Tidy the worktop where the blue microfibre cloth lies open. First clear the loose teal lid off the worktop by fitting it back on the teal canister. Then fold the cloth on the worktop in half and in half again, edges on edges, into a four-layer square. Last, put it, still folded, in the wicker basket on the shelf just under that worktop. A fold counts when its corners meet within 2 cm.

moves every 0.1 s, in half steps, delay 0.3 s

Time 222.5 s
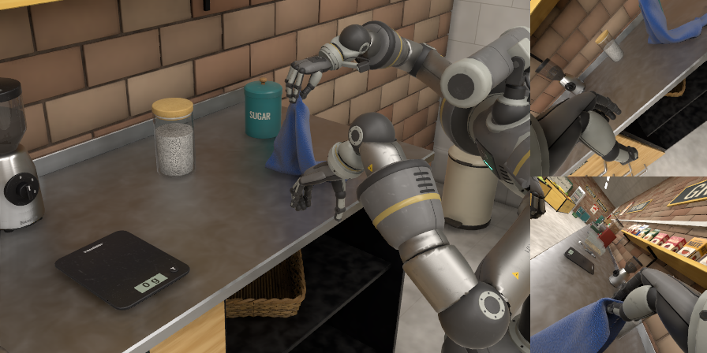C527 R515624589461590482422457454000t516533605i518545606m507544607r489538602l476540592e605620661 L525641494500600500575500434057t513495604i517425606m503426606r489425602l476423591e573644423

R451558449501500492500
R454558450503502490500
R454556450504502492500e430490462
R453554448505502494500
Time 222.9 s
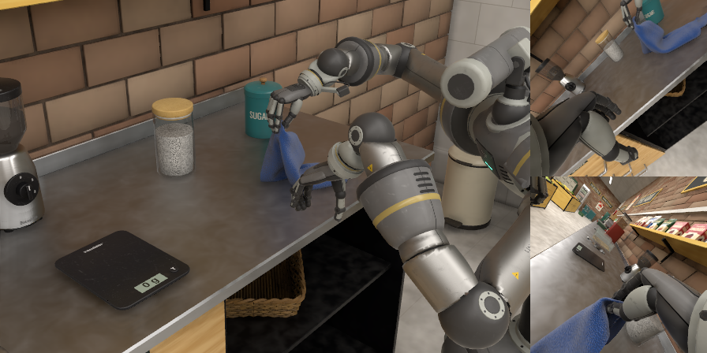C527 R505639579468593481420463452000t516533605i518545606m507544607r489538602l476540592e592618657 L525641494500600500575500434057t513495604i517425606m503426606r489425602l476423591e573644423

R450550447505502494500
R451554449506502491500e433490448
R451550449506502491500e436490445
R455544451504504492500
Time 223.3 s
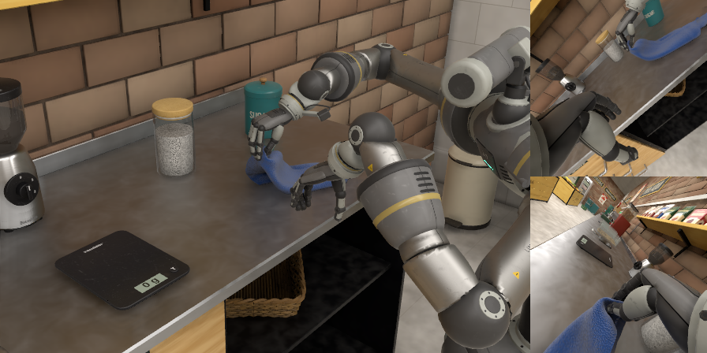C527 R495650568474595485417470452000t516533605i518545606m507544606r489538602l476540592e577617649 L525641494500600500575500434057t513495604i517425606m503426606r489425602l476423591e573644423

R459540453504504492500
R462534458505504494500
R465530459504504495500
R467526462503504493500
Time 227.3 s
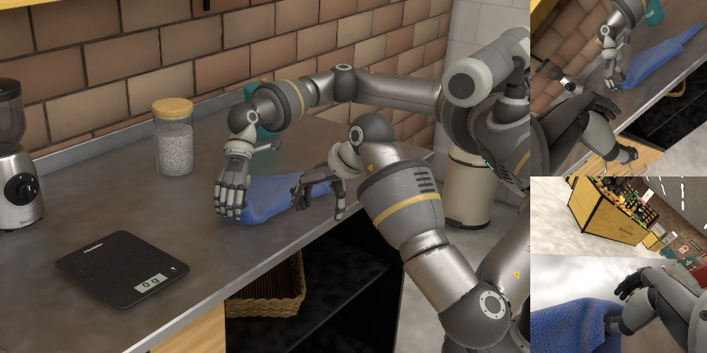C527 R485668538498599490481490402041t512512604i518566605m503566605r489563602l476566593e547621615 L525641494500600500575500434057t513495604i517425606m503426606r489425602l476423591e573644423

R501450502
R501436509500502500500
R503442518500506500500
R499456533502518499500
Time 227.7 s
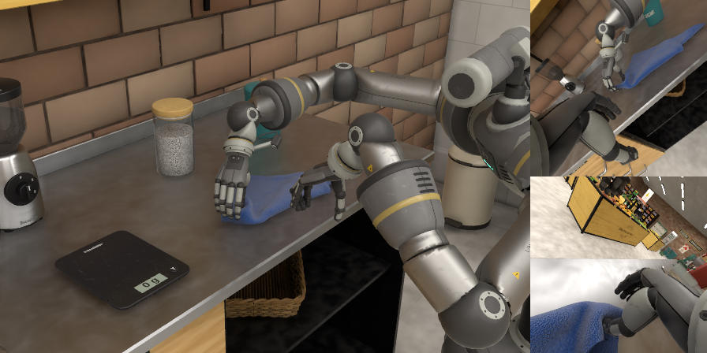C527 R485664537498599490481490402043t512512604i517567605m503567605r490567602l477568592e546620615 L525641494500600500575500434057t513495604i517425606m503426606r489425602l476423591e573644423

R496470550502530499500
R497478561502536499500
R498484566502538499500
R497486564502538499500
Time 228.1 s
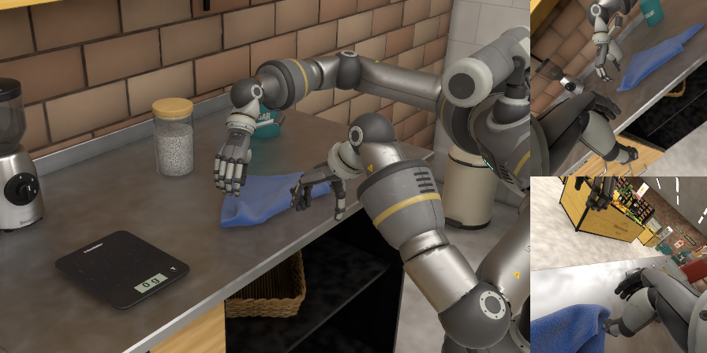C527 R485653542498600491472490404043t512512604i517567605m503567605r490567602l477568592e549614618 L525641494500600500575500434057t513495604i517425606m503426606r489425602l476423591e573644423

R495488565504538499500
R494490564503538498500
R495492561503538498500
R495498558503538498500e526490526
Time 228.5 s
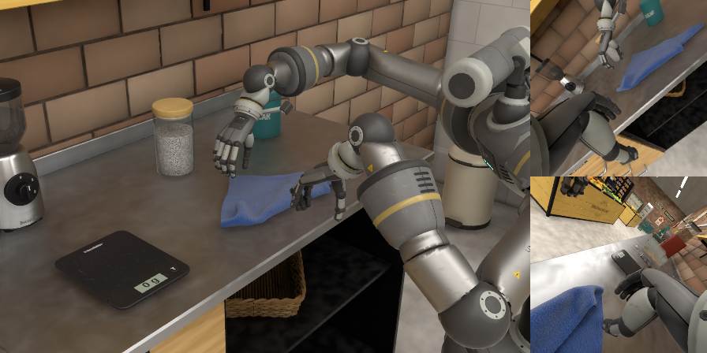C527 R484650556496600493447492416043t512512604i517567605m503567605r490567602l477568592e556608628 L525641494500600500575500434057t513495604i517425606m503426606r489425602l476423591e573644423

R495500555503538498500
R494502554502538496500
R494502554502538496500
R494506554502536496500
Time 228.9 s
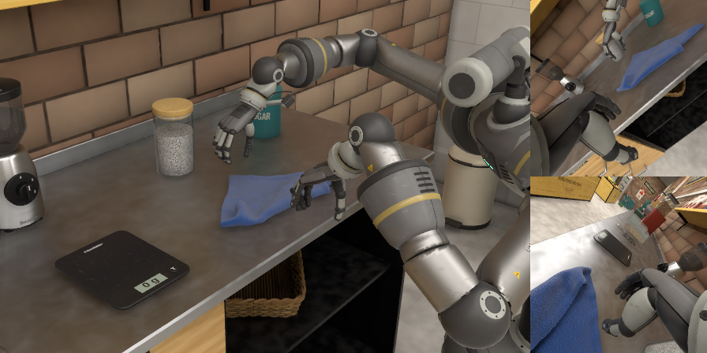C527 R483649569496600496425495434043t512512604i517567605m503567605r490567602l477568592e562604634 L525641494500600500575500434057t513495604i517425606m503426606r489425602l476423591e573644423

R494506554502536496500
R493506555502538496500
R495504551503536498500
R496502532503522498500
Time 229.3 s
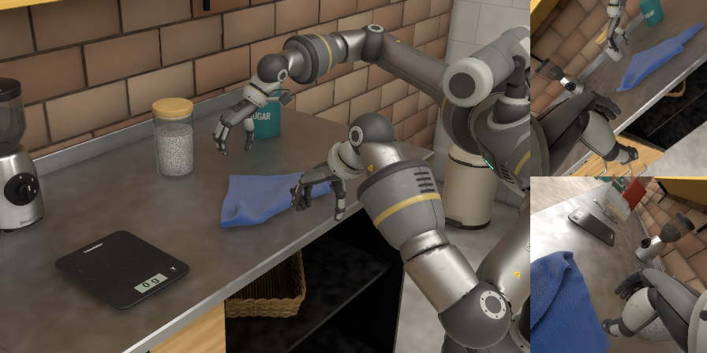C527 R482650580498600498410498457043t512512604i517567605m503567605r490567602l477568592e567602638 L525641494500600500575500434057t513495604i517425606m503426606r489425602l476423591e573644423

hold
hold
R500500500500500500500
R501504502500502500500 L495500504500498500500t500498500i500501500m500502500r500502500l500502501
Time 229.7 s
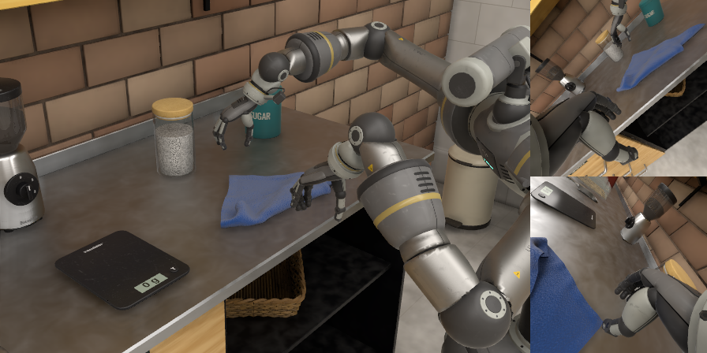C527 R481650589500600500403500476043t512512604i517567605m503567605r490567602l477568592e569601640 L525641494500600500575500434057t513495604i517425606m503426606r489425602l476423591e573644423

R498518504500514500500 L468506528500488500500t500495500i500504500m500505500r500506500l500505501
R496536508500528500500e493510497 L441512555500478500500t500495500i500508500m500508500l500508500
R494548509500532500500 L426516571500474500500t500495500i500509500m500505500r500505500l500504500
R496550508500530500500 L424516569500474500500t500495500i500504500m500505500r500505500l500503500
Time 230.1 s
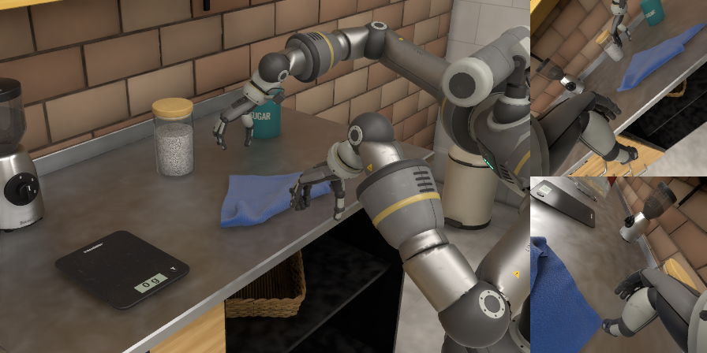C527 R481651589500600500403500478043t512512604i517567605m503567605r490567602l477568592e569601639 L524641495500600500576500435055t513495604i517426606m503427606r489426602l477424592e573644423

R500554503500518500500 L426514568498474501500t500496500i500503500r500505500l500503500
R501558502 L426516568498472501500t499500500i500501500m500501500
R501540502 L424516572501472502500t500494499i500506499m500502499
R500514500 L424516569501474502500t500499500i500501500m500501500
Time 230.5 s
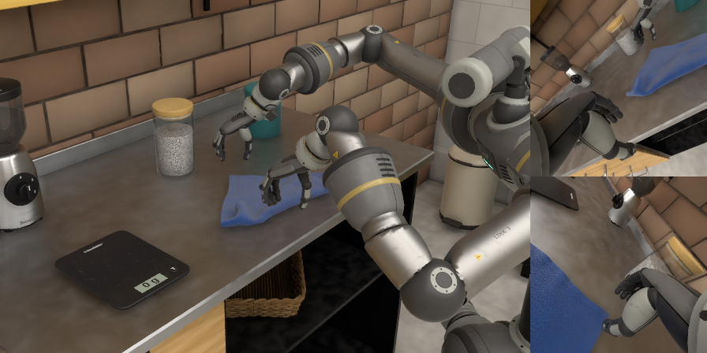C527 R480661591500600500400500499043t512512604i517567605m503567605r490567602l477568592e567603638 L509645509501600500587499451041t513488604i517434606m503434606r489433602l477431592e562644437

L426514568500474503500t500497500i500502500m500502500
L426516568500472503500t500500501i500498500m501500500
L426520568501470502500
L431526562500472500500m500499500
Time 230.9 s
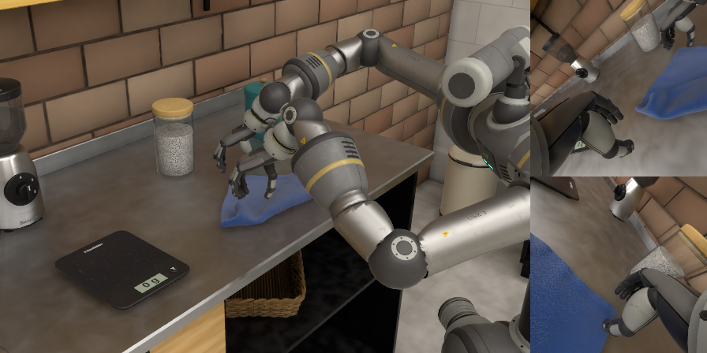C527 R481667591500600500400500500043t512512604i517567605m503567605r490567602l477568592e566605638 L493648524501600500595499469036t513485604i517438605m503436605r489436602l477434592e552642454

L452546542500482500500
L473560524
L489546508
L495516504500500503500
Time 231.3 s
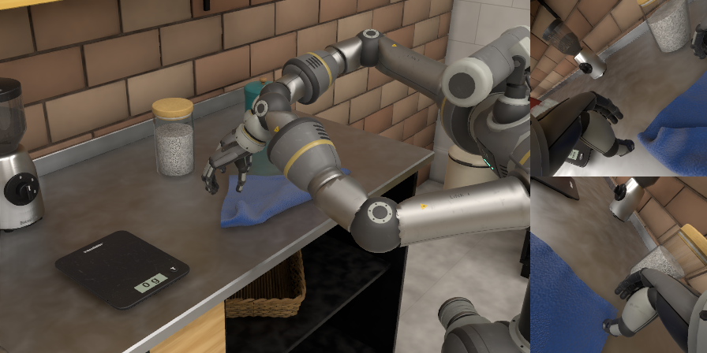C527 R481667591500600500400500500043t512512604i517567605m503567605r490567602l477568592e565605638 L478653537501600500599499488036t513485605i517436605m504436605r489436602l477434592e547638474

hold
hold
hold
hold
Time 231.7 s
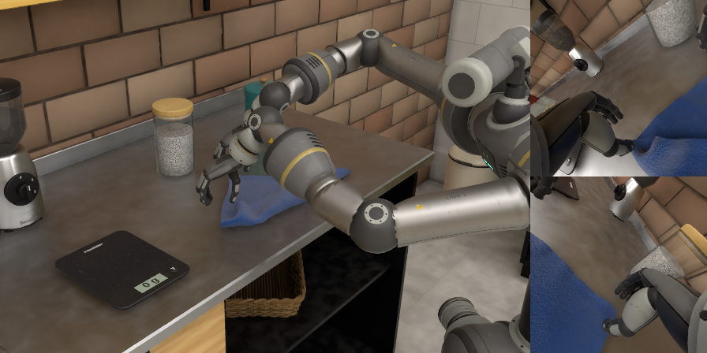C527 R481667591500600500400500500043t512512604i517567605m503567605r490567602l477568592e565605638 L476660539500600500599500490036t513485605i517436605m503436605r489436602l477434592e547641479

L500500497
hold
R500500500
hold
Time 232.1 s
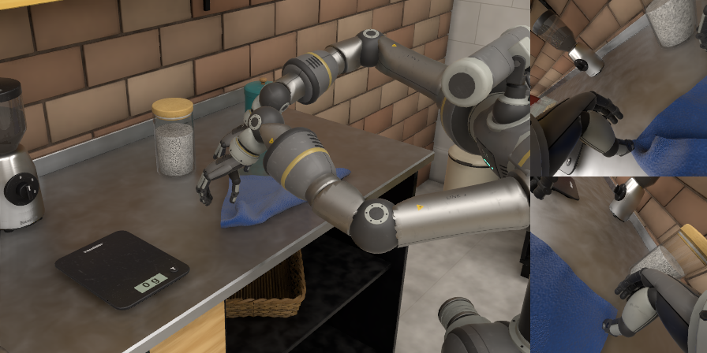C527 R481667591500600500400500500043t512512604i517567605m503567605r490567602l477568592e565605638 L476660539500600500599500490036t513485605i517436605m503436605r489436602l477434592e547641479

hold
L500500500
R497508502500498500500t500504501i500496500m500497500r500497500l500499500 L500520500t500495499i500503500m500504500r500503500l500503500e500506493
R492524503500492500500t500505501i500495500m500495500r500495500l500497500 L503556500t500494499i500504500m500505500r500505500l500505500e505526489
R490536503500490500500t500505500i500495500m500495500r500495500 L504572499i500505500m500505500
R494532502t500505500i500495500m500495500r500495500l500497500 L503560500t500496500i500504500m500505500r500505500l500505500
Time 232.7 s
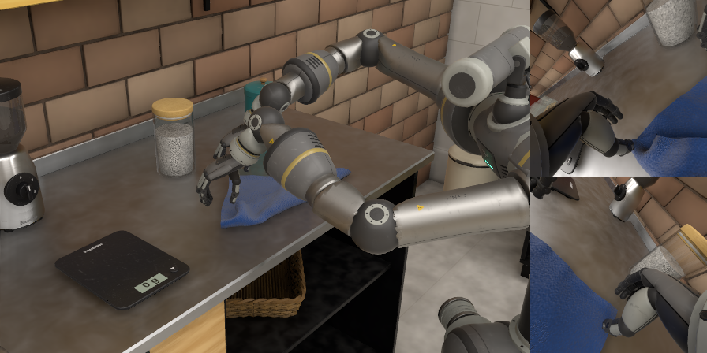C527 R481667591500600500400500500043t512512604i517567605m503567605r490567602l477568592e565605638 L476660539500600500599500490036t513485605i517436605m503436605r489436602l477434592e547641478

R500518500t500505500i500495500m500495500r500495500l500497500 L500532500i500504500m500505500r500505500l500505500
R502508499i500495500m500495500r500495500 L502514499t500497500i500504500m500505500r500504500l500505500
Rt501505500i500495500m500495500r500495500l500497500 Lt500497500i500504500m500505500r500504500l500505500
Rt501505500i500495500m500495500r500495500l500497500 Lt500497500i500504500m500505500r500504500l500505500
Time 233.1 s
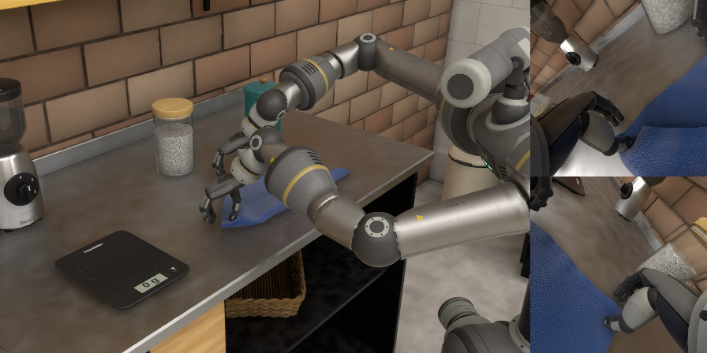C527 R479673591500600500400500495031t512517605i517561605m503561605r490561602l477565592e564608638 L476672539500600500599500490025t513479604i517441605m503442605r489441602l477439592e549647477

Rt501506500i500494500m500495500r500495500l500497500 Li500504500m500505500r500504500l500505500
Rt501507500i500494500m500495500r500495500l500496500 Lt500496500i500504500m500505500r500505500l500506500
Rt501502500i500494500m500495500r500495500l500496500 Li500505500m500505500r500505500l500506500
Ri500494500m500495500r500495500l500495500 Lt500495500i500505500m500505500r500505500l500506500
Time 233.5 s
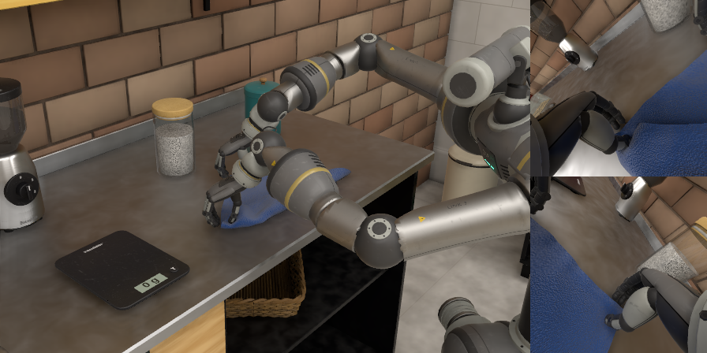C527 R479673591500600500400500495023t511519605i517555605m503554605r490555602l477562592e564608637 L477673539500600500599500490016t512476604i517446605m503448605r489447602l477446592e549647477

Rt501501499i500494500m500495500r500495500l500494500 Lt500495500i500505500m500506500r500505500l500506500
Ri500493499m500495500r500495500l500494500 Lt500499500i500505500m500506500r500505500l500506500
Ri500493499m500495500r500495500l500494499 Li500505500m500507499r500505500l500505500
Ri500494498m500495500r500495500l500494499 Li500506499r500505500
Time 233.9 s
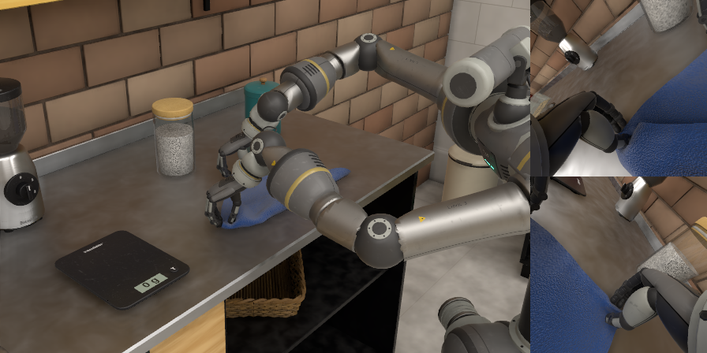C527 R479673591500600500400500495015t511521605i517547606m503548605r490548602l477557592e564608637 L477673539500600500599500490010t512475605i517452605m503454606r489453602l477453592e549648477

Rm500494500r500494500l500494500 Li500506499r500504500
Rt502511499i500497499m500498499l500493500 Lt501484495i500507497m501505497
Rt503525493i499492496m500495497l500493500 Lt503471489i499512494m501508495
Rt505536485i498486492m501493495 Lt505462481i498516491m501511493
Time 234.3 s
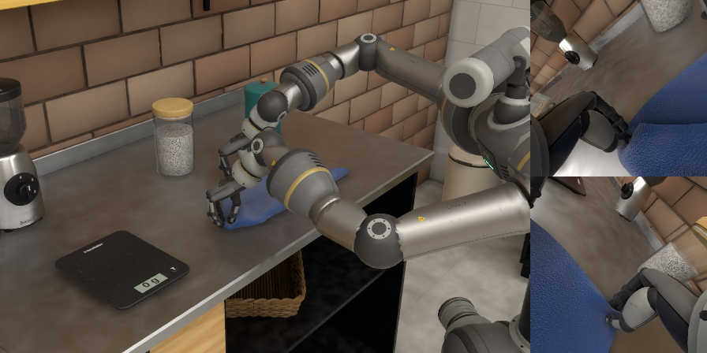C527 R479673591500600500400500495008t511520604i517539604m503542606r490542603l477549591e564608637 L477673539500600500599500490004t512475605i517458606m503460606r489459602l476459592e549648477

R501494502t505535483i497483490m501491495 L500496500
R507472503 L506474498m500510494
R513450501t505533483 L512450499i498518490
R517436500t505534483m501490495 L517436500
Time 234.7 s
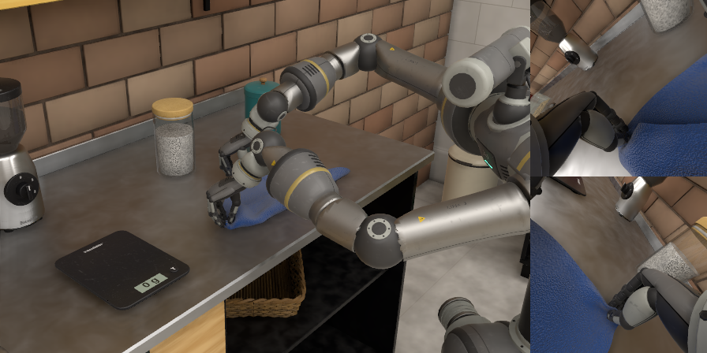C527 R479673591500600500400500495000t512526604i517538604m503539604r490538603l476541592e564608637 L477673539500600500599500490000t512473605i517461604m505461605r489461602l476460592e549648477

R517438500 L517440500t505465481
R516446501 L514446499
R512458499t505534482 L510458500e495474496
L506478501
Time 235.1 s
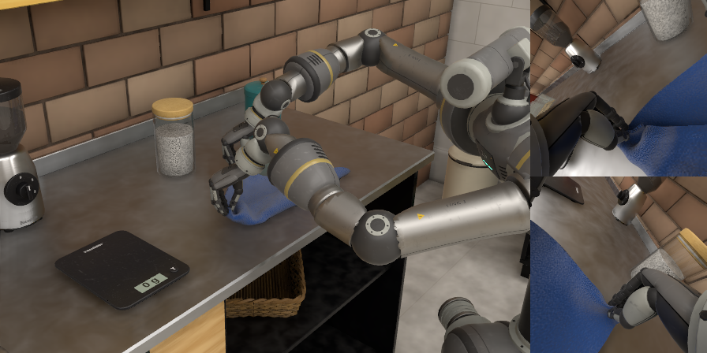C527 R482664591500600500400500495000t512528604i518539604m504539605r490538603l476540592e567604639 L479664539500600500599500490000t512471604i518459605m503461605r489461602l476460592e548644476

L502496499
hold
hold
hold
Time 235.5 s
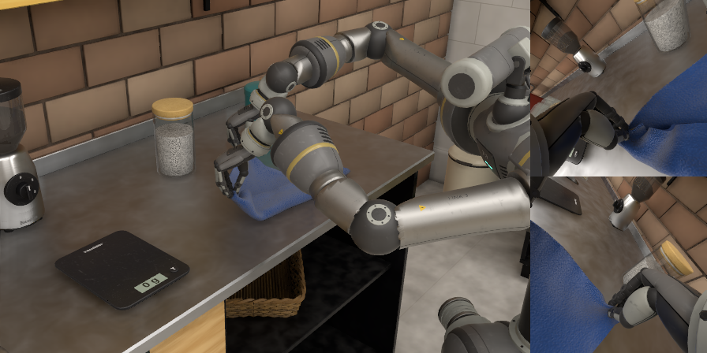C527 R484655591500600500400500495000t512528604i518539604m503538605r490538603l476540592e570601641 L481655539500600500599500490000t513470604i518459605m503461605r489461602l476460592e547639475

hold
R500500500 L501502502
hold
hold
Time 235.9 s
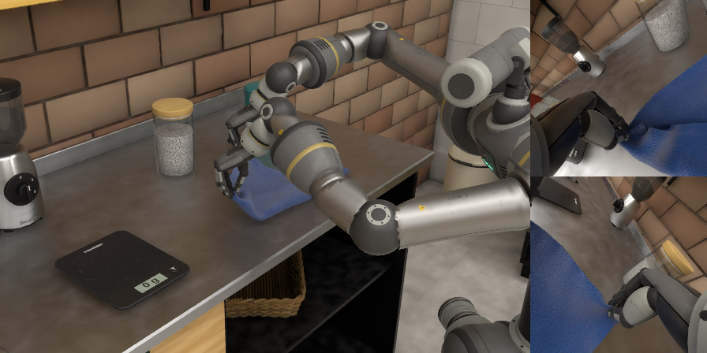C527 R484655591500600500400500495000t512528604i518539604m503538605r490538603l476540592e570601641 L481655539500600500599500490000t513470604i518459605m503461605r489461602l476460592e547639475

L500500500
hold
R502496499 L503494500
R515464497500500503500e515496511 L516462498502500503500
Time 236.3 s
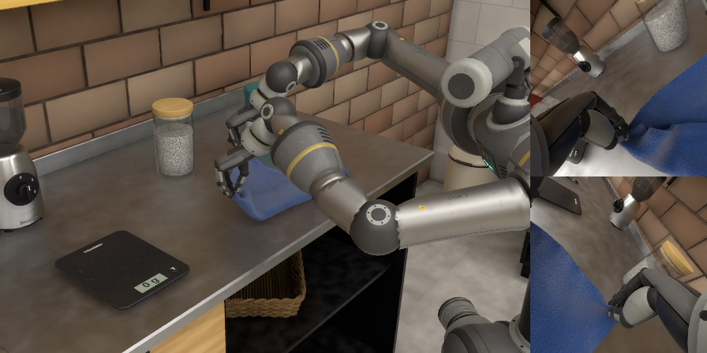C527 R484655591500600500400500495000t512528604i518539604m503538605r490538603l476540592e570601641 L482655539500600500599500490000t513470604i518459605m503461605r489461602l476460592e547639475

R531426495500500507500e527488517 L529428496502500506500
R541408495500500510500 L540408494501500509500
R541408495499500508500 L541408495499500508500e495438476
R539412496500500507500 L540412494500500507500e497414465
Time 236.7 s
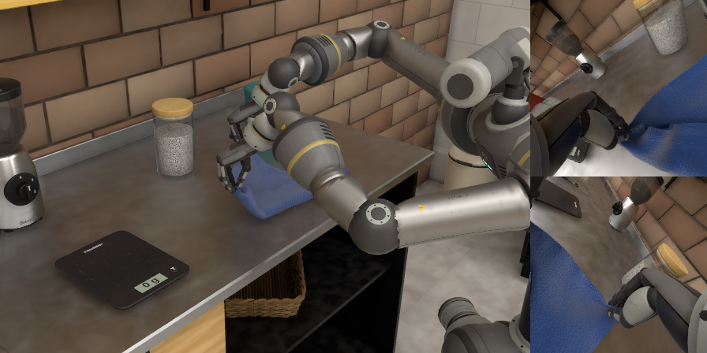C527 R486650591499600500400499495000t512528604i518539604m503538605r490538603l476540592e571600642 L483650539498600501599502490000t513470604i518459605m503461605r489461602l476460592e547638474

R542412497500500507500 L541412495500500507500e505400462
R548412495500500507500 L548412495500500507500e511402467
R549418496500500507500 L549416496500500507500e514422478
R550424498500500507500 L549426496502500506500e511448487
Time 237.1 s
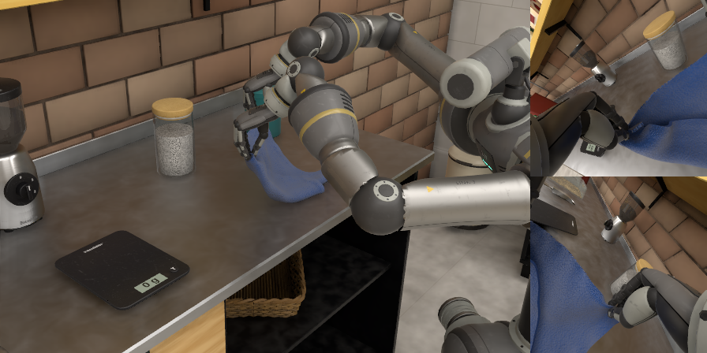C527 R495631590492600500400492495000t512528604i518539604m503538605r490538603l476540592e579596645 L492630538492600501599508490000t513470604i518459605m503461605r489461602l476460592e546626469

R552428497499500508500 L552428497502500506500i497520489
R556428496497500507500 L556426496500500507500
R558426498499500506500 L558424498500500507500e521432488
R556426496500500507500 L556428499500500507500e532414479
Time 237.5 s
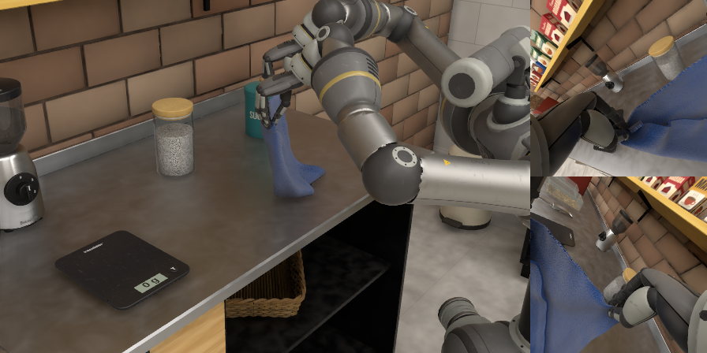C527 R505613589486599500401486495000t512529604i518539605m503538605r490538603l476540592e586592648 L502613537486599502599514490000t513470604i518459605m503461605r489461602l476460592e549609464

R552434497500500507500 L552432497500500507500e531426485
R533460498 L533458498e518460494
R510486500
hold
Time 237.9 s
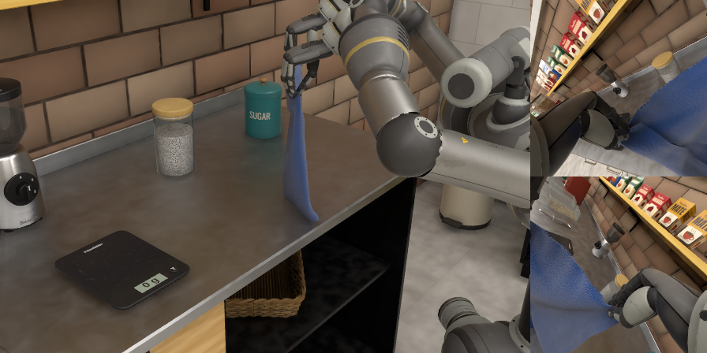C527 R517598588480598499402480495000t512529604i518539605m503539606r490538603l476540592e592590650 L514597536480598502598520490000t513470604i518459605m503461605r489461602l476460592e553596462

hold
hold
L503498500
hold
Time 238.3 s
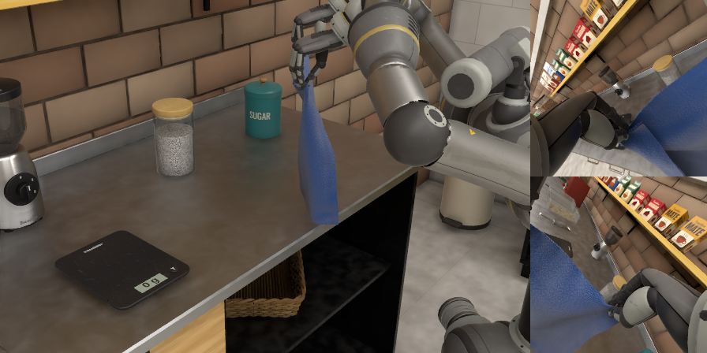C527 R520595588480598499402480495000t512529604i518539605m503539606r490538603l476540592e594588650 L517594536480598502597520490000t513470604i518459605m503461605r489461602l476460592e555591461

hold
hold
hold
hold
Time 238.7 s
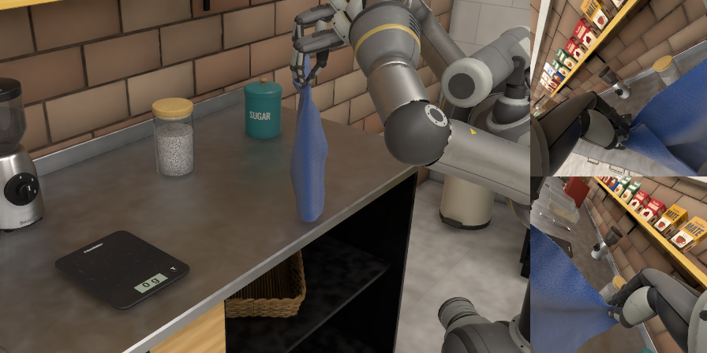C527 R520594588480598499402480495000t512529604i518539605m503539606r490538603l476540592e594588650 L517594536480598502597520490000t513470604i518459605m503461605r489461602l476460592e555590461

hold
hold
hold
hold
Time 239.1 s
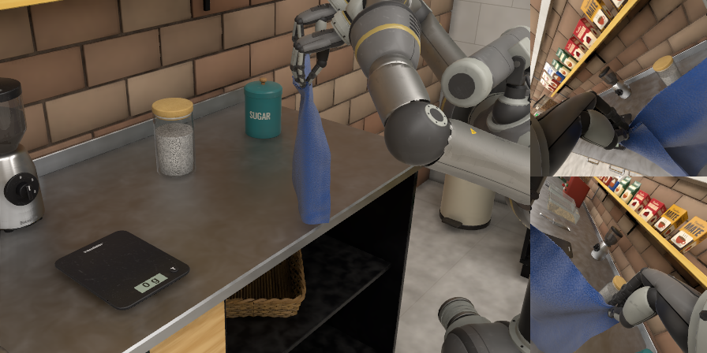C527 R520594588479598499402479495000t512529604i518539605m503539606r490538603l476540592e594588650 L517594536480598502597520490000t513470604i518459605m503461605r489461602l476460592e555590461

hold
hold
hold
hold
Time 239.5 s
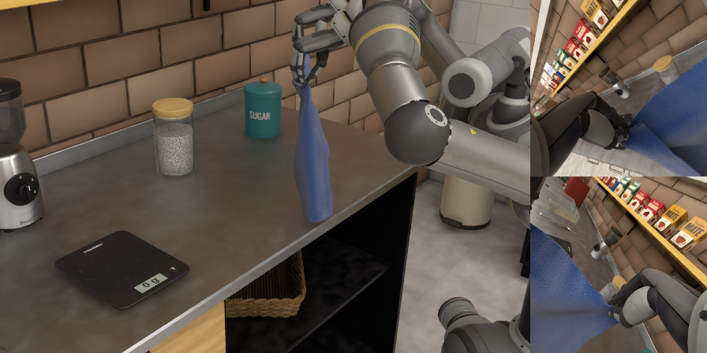C527 R520594588479598499402479495000t512529604i518539605m503539606r490538603l476540592e594588650 L517594536480598502597520490000t513470604i518459605m503461605r489461602l476460592e555590461

hold
hold
hold
hold
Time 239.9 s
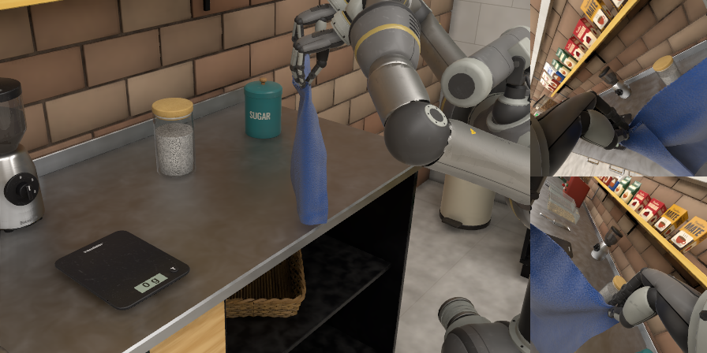C527 R520594588479598499402479495000t512529604i518539605m503539606r490538603l476540592e594588650 L517594536480598502597520490000t513470604i518459605m503461605r489461602l476460592e555590461

hold
hold
hold
hold
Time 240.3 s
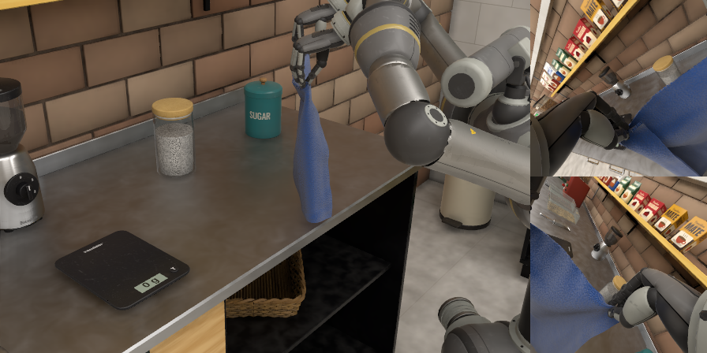C527 R520594588479598499402479495000t512529604i518539605m503539606r490538603l476540592e594588650 L517594536480598502597520490000t513470604i518459605m503461605r489461602l476460592e555590461

hold
hold
hold
hold
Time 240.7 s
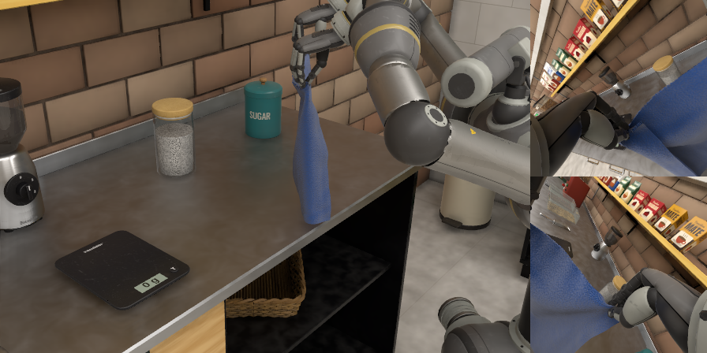C527 R520594588479598499402479495000t512529604i518539605m503539606r490538603l476540592e594588650 L517594536480598502597520490000t513470604i518459605m503461605r489461602l476460592e555590461

hold
hold
hold
hold
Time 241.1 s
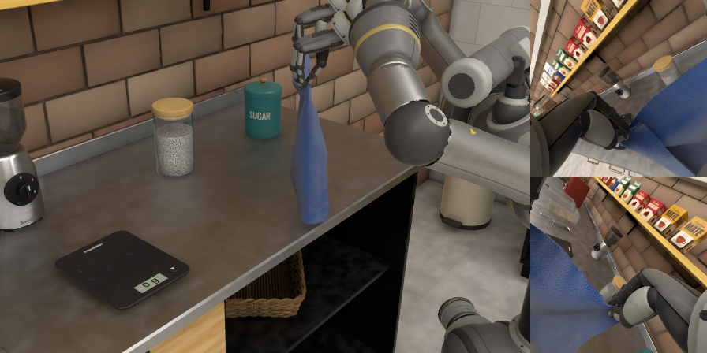C527 R520594588479598499402479495000t512529604i518539605m503539606r490538603l476540592e594588650 L517594536480598502597520490000t513470604i518459605m503461605r489461602l476460592e555590461

hold
hold
hold
hold
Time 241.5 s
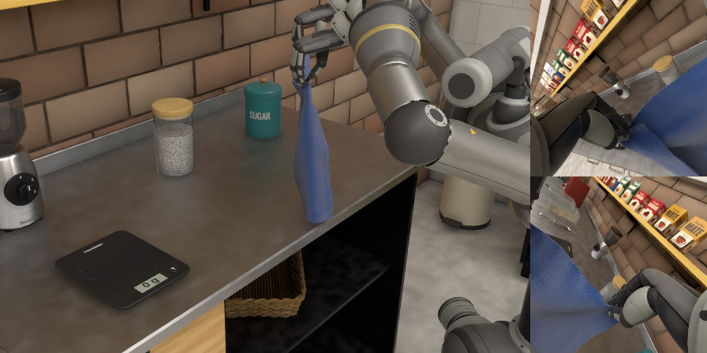C527 R520594588479598499402479495000t512529604i518539605m503539606r490538603l476540592e594588650 L517594536480598502597520490000t513470604i518459605m503461605r489461602l476460592e555590461

hold
hold
hold
hold
